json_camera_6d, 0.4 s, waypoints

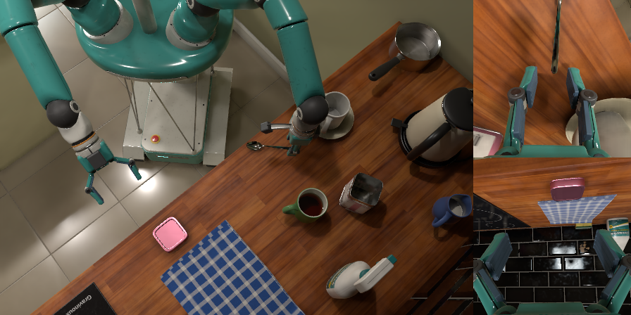R -289 82 1032, 44 80 42, 81 -55 19, 96. L 158 -37 1172, -8 32 94, 3 -95 32, 36. Camera 1139, 1 -32 -95
{"right": {"position": [-0.289, 0.082, 1.032], "rotation": [-0.377, -0.257, 0.890, 0.815, -0.549, 0.187], "gripper": 0.096}, "left": {"position": [0.158, -0.037, 1.172], "rotation": [-0.996, -0.053, -0.065, 0.030, -0.946, 0.322], "gripper": 0.036}}

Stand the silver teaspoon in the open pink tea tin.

{"right": {"position": [-0.290, 0.082, 1.032], "rotation": [-0.377, -0.257, 0.890, 0.815, -0.549, 0.187], "gripper": 0.096}, "left": {"position": [0.157, -0.036, 1.178], "rotation": [-0.997, -0.053, -0.063, 0.030, -0.946, 0.322], "gripper": 0.036}}
